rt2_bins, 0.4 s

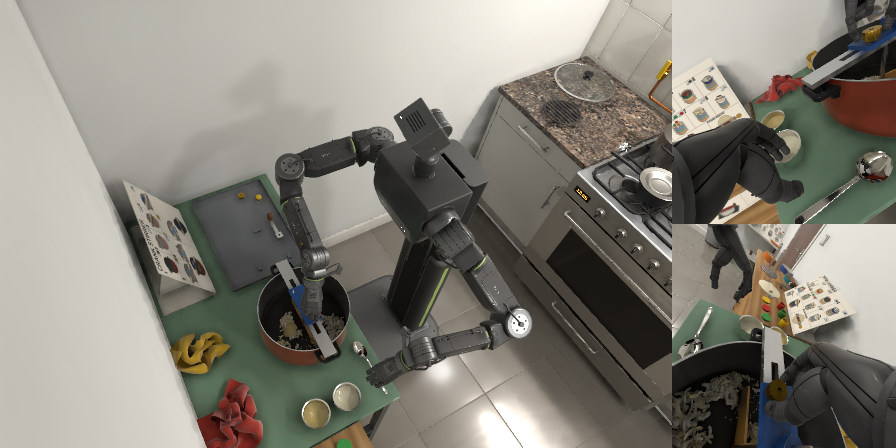R 466 125 178, 0 1 -100, 52 86 0, 17, tips 14 19 105, 12 59 106, 6 37 60, -8 34 53, -18 34 48. L 371 357 123, 0 -24 -97, -100 0 0, 35, tips 13 -15 105, 18 -63 105, 3 -63 105, -10 -64 102, -24 -66 92. Base. Camera 820 721 1620, -33 -49 -81, -88 48 6

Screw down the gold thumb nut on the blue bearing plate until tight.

0 128 128 128 128 128 128 229 113 135 128 142 122 128 128 128 128 128 128 128 128 128 128 128 128 128 128 128 128 142 128 128 128 128 128 128 128 128 128 128 128 128 128 128 128 128 128 128
